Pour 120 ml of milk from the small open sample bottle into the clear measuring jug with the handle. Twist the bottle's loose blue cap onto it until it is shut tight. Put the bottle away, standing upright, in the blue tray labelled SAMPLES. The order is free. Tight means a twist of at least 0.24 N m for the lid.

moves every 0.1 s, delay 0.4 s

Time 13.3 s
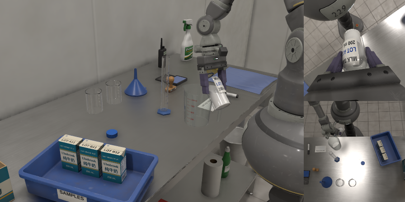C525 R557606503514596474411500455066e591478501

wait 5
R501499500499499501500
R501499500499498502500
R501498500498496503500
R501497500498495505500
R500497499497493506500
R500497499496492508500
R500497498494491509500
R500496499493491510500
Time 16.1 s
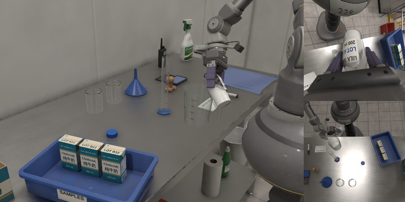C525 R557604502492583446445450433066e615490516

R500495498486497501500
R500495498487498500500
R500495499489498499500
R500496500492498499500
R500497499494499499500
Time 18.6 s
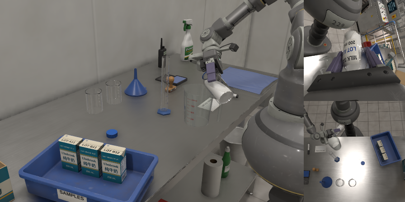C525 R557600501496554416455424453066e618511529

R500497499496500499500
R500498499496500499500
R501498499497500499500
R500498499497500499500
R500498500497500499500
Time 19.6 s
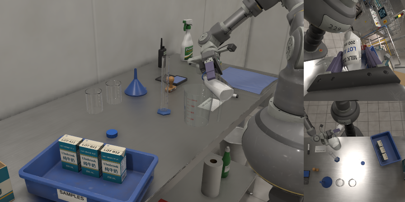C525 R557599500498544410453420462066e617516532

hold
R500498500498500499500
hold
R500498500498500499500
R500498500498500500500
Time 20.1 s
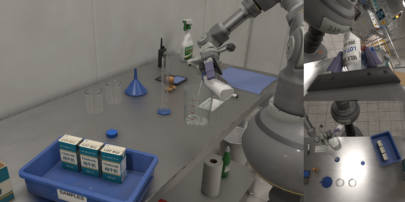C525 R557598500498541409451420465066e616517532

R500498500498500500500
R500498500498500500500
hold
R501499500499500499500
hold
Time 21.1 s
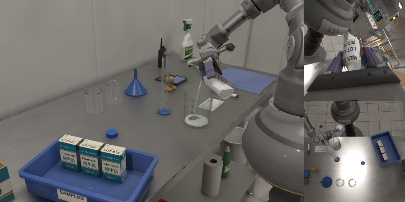C525 R557598500499538407450420468066e616518533

hold
hold
hold
hold
hold
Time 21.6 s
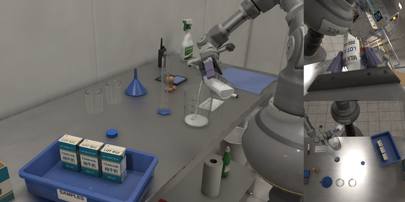C525 R557598500499538407450420468066e616518533

hold
hold
hold
hold
hold
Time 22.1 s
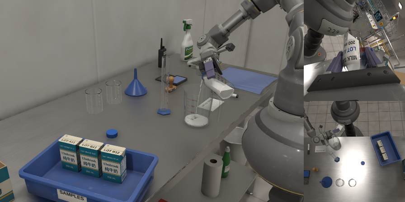C525 R557598500499538407450420468066e616518533

hold
hold
hold
hold
hold
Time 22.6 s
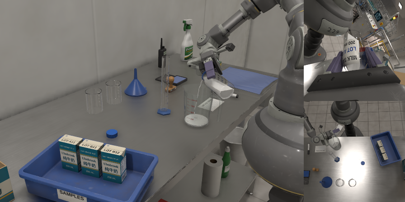C525 R557598500499538407450420468066e616518533

hold
hold
hold
hold
hold
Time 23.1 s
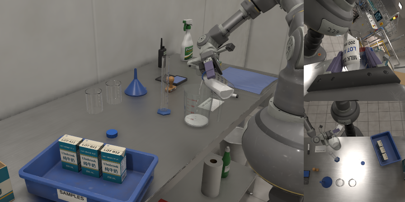C525 R557598500499538407450420468066e616518533

hold
hold
hold
hold
hold
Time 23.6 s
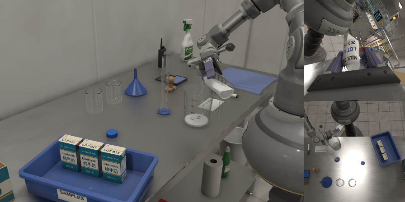C525 R557598500499538407450420468066e616518533

hold
hold
hold
hold
hold
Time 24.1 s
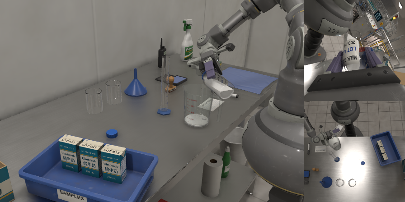C525 R557598500499538407450420468066e616518533

hold
hold
hold
hold
hold
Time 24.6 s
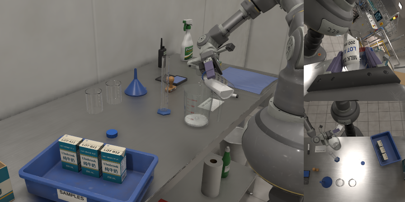C525 R557598500499538407450420468066e616518533

hold
hold
hold
hold
hold
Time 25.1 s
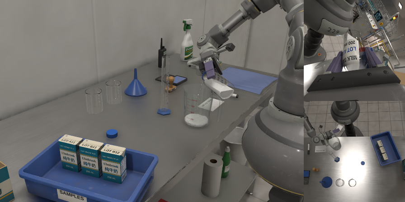C525 R557598500499538407450420468066e616518533

hold
hold
hold
hold
hold
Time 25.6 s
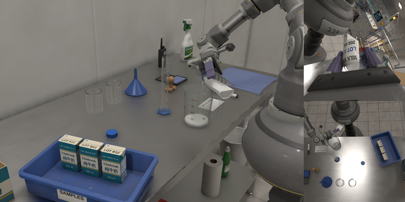C525 R557598500499538407450420468066e616518533

hold
hold
hold
hold
hold
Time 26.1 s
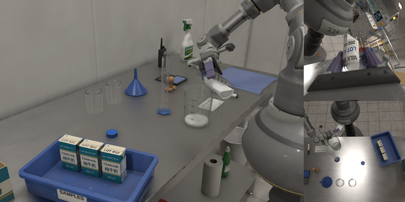C525 R557598500499538407450420468066e616518533

hold
hold
hold
hold
hold
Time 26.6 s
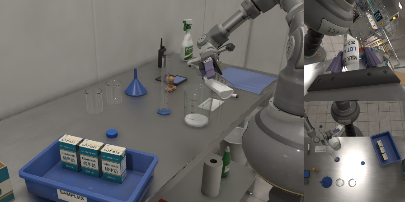C525 R557598500499538407450420468066e616518533

hold
hold
hold
hold
hold
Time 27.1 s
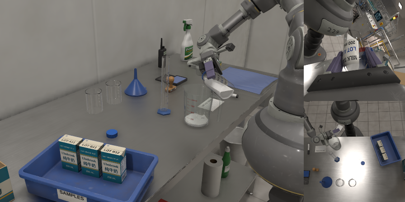C525 R557598500499538407450420468066e616518533

hold
hold
hold
hold
hold
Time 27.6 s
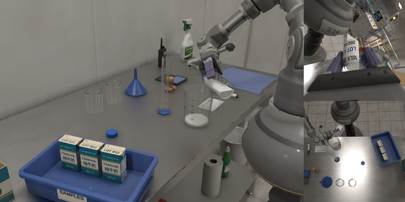C525 R557598500499538407450420468066e616518533

hold
hold
hold
hold
hold
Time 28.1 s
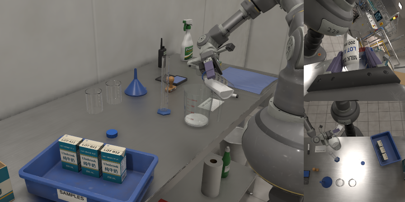C525 R557598500499538407450420468066e616518533

hold
hold
hold
hold
hold
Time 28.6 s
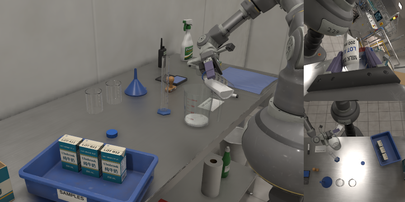C525 R557598500499538407450420468066e616518533

hold
hold
hold
hold
hold
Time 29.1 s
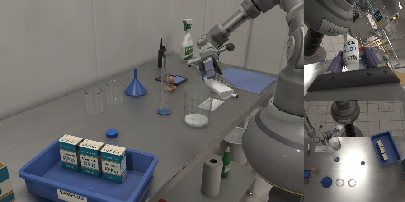C525 R557598500499538407450420468066e616518533

hold
hold
hold
hold
hold
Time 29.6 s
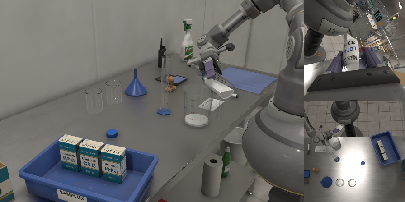C525 R557598500499538407450420468066e616518533

hold
hold
hold
hold
hold
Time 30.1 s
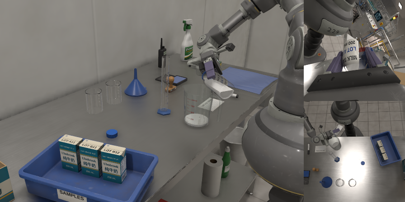C525 R557598500499538407450420468066e616518533

hold
hold
hold
hold
hold
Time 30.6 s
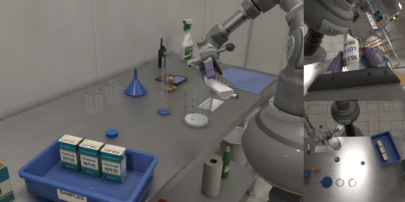C525 R557598500499538407450420468066e616518533

hold
hold
hold
hold
hold
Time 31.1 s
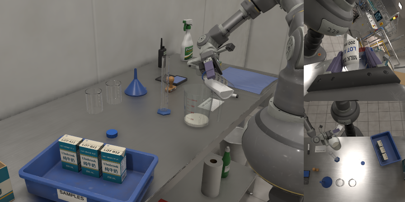C525 R557598500499538407450420468066e616518533

hold
hold
hold
hold
hold
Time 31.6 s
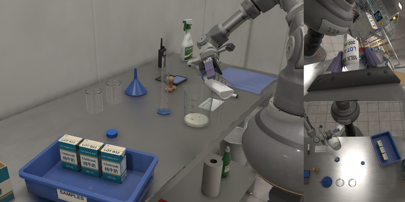C525 R557598500499538407450420468066e616518533

hold
hold
hold
hold
hold
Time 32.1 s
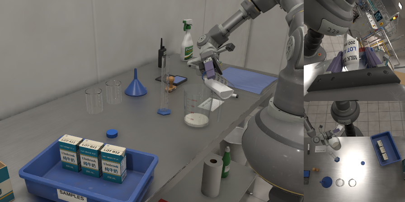C525 R557598500499538407450420468066e616518533

hold
hold
hold
R499499500
R498499500499500500500
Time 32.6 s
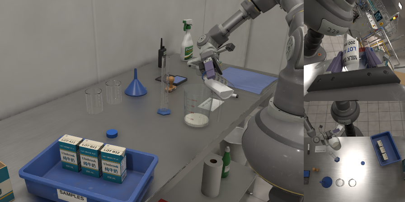C525 R557598500499538407450420468066e616518533

hold
R499499500498500500500
R500499500498500499500
R500498499498500499500
R500498500498500499500
